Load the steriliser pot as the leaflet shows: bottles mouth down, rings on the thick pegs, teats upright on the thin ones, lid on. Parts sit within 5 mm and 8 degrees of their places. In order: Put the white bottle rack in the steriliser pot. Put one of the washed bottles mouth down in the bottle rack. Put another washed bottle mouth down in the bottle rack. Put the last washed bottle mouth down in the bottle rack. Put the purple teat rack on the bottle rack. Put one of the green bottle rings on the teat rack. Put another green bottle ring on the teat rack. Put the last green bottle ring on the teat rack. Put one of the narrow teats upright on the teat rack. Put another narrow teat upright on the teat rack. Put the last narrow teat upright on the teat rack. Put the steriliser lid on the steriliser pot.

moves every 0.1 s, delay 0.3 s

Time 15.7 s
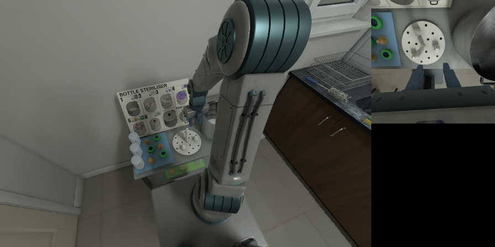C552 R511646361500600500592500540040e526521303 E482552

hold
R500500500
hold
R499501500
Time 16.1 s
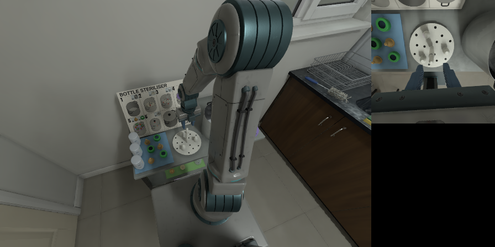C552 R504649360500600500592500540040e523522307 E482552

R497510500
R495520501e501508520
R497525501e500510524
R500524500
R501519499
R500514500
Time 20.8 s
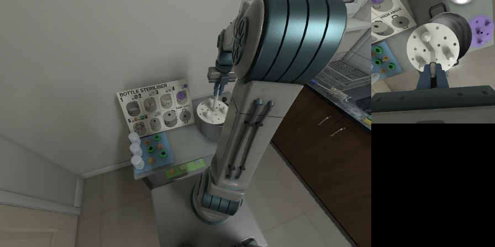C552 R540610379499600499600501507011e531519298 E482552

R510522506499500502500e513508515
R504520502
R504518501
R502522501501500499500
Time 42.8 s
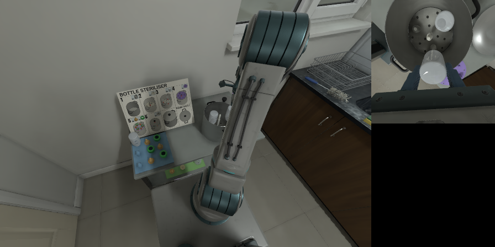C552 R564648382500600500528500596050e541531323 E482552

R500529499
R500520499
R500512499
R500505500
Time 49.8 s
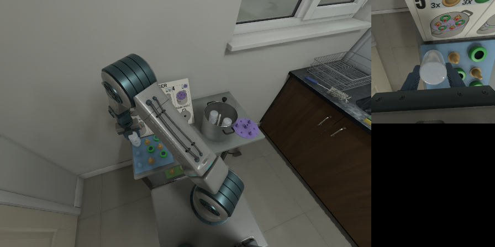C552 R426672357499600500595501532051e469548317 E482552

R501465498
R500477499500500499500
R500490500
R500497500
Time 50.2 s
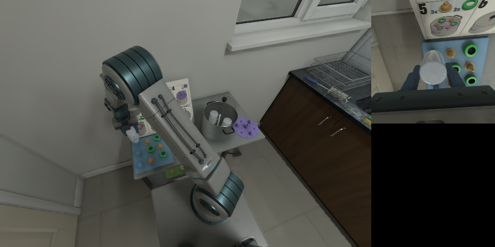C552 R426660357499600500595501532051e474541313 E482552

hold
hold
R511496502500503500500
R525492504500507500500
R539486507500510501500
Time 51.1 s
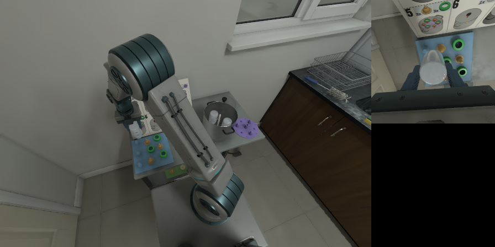C552 R439649359499600500598501522051e485532309 E482552

R554482509499514499500
R554482508500514499500
R555482507500514500500
R554483508500514500500
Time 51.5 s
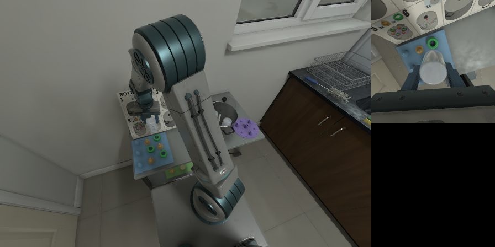C552 R462642363500600500600500501051e498526305 E482552

R552484509500514499500
R554485509500514499500
R557486507500514500500
R559488507500514500500
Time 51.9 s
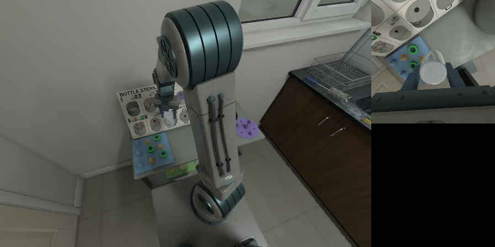C552 R485634366499600500598501480051e509521300 E482552

R557490509500514499500
R555490509500514499500
R554491508500514500500
R553494506500514500500
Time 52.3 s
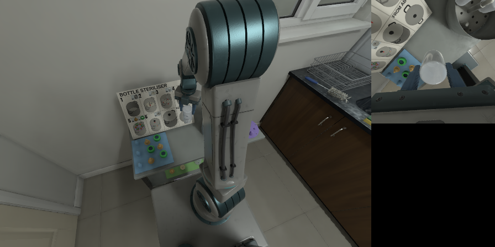C552 R506629369499600500593501463051e515520298 E482552

R550500506500513499500
R540508505500511499500
R527517504500508500500
R514531503500504500500e494509525
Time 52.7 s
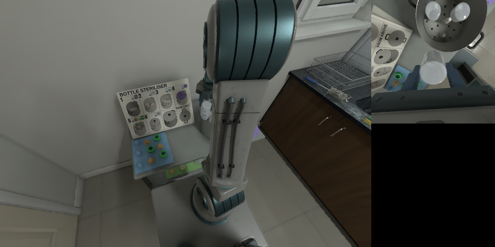C552 R529626372499600500583501444051e520520299 E482552

R505544502
R500552500500501499500
R500553498
R501550498
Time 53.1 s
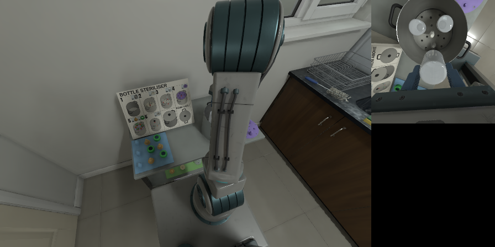C552 R542636374499600500575500434051e519524311 E482552

R501544499
R501536500
R501529500
R500521500
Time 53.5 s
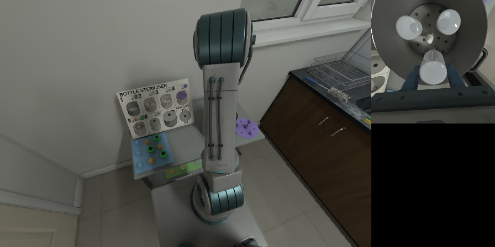C552 R542658374500600500575500434051e518532326 E482552

R500514501
R500507500
hold
hold
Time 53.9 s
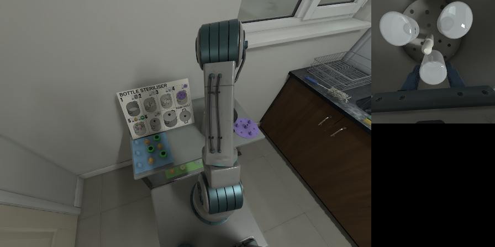C552 R542669374500600500575500434051e520537333 E482552

hold
R500500500500500500514
R500500500500500500512
hold
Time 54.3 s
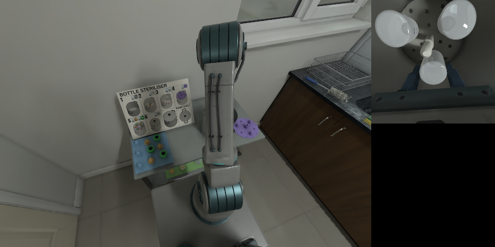C552 R543670374500600500575500434051e520537333 E482552

hold
R500498500
R500487500
R500473500
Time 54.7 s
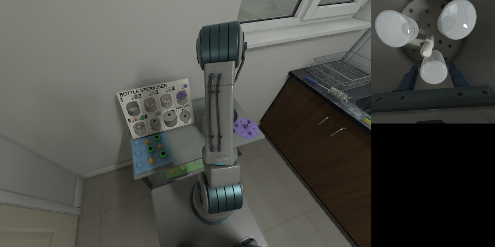C552 R543670374500600500575500434063e520537333 E482552

R500458500
R501450500500499500503
R505451501500498500500
R511457503499496500490
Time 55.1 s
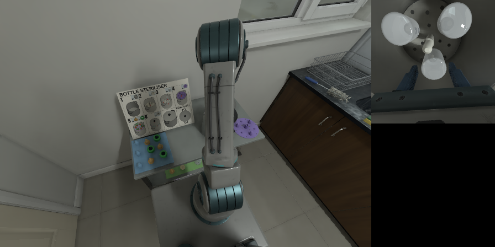C552 R543665374500600500575500434063e519534329 E482552

R524468507499494500500
R539478510500492500495
R550489513500491500500
R555497514500491500495
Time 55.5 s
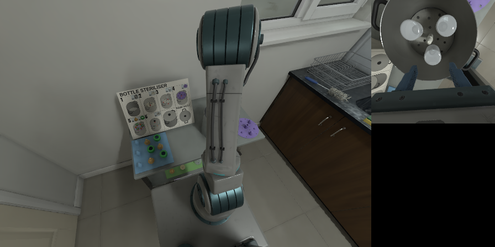C552 R545645374500600500577500436056e519526316 E482552

R555504515500491500500
R554509514500491500500
R552518513500491500500
R548528512500491500500
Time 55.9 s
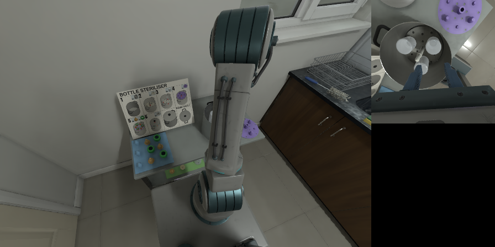C552 R567639380500600500585500448046e530529322 E482552

R542537510500491500500
R535544508501491499503
R527550508501490499500
R521553507501491500495
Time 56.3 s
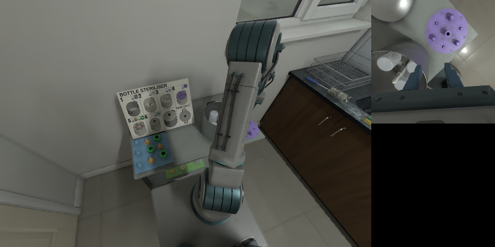C552 R588648386499600499592500460046e542540334 E482552

R515552505501491500500
R510547502501492499500
R506533501500494499500e509521512
R504519500500497499500e505513508
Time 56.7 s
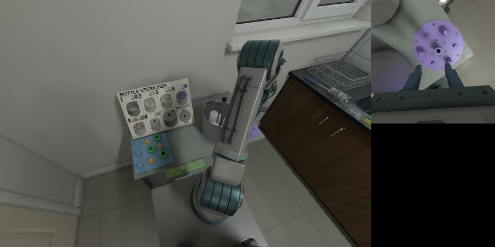C552 R599666388499600500596501471044e552550342 E482552

R501508500e502505503
Re501502501
hold
hold
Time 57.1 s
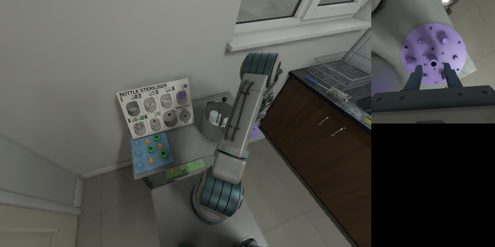C552 R602681389500600499598500480044e557560347 E482552

R500500500
hold
hold
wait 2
R501511500
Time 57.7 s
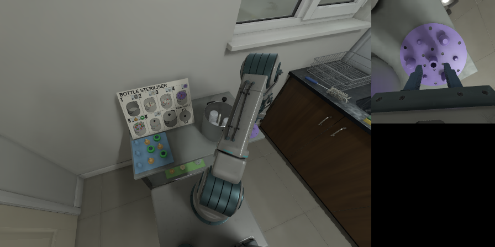C552 R602682389500600500598500480044e557560347 E482552

R502522501
R502523501
R501516501
R500508500
hold
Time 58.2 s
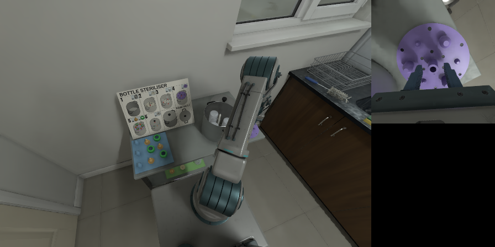C552 R603689389500600500598500480044e559565349 E482552

hold
R500499499500499500466
hold
R500500500
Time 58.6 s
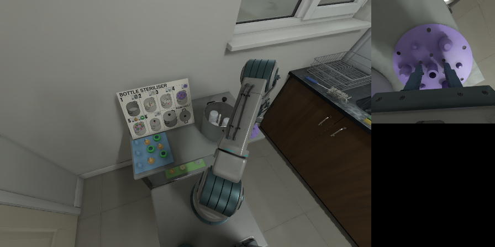C552 R603691389500600500598500480044e560566350 E482552

hold
R500498500
R501490500
R501479500
R500468500
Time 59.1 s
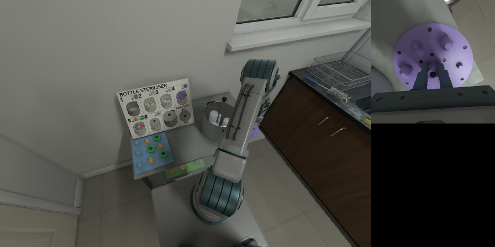C552 R603691389500600500598500481020e560566350 E482552

R499462499
R500466499
R500475500
R500488500
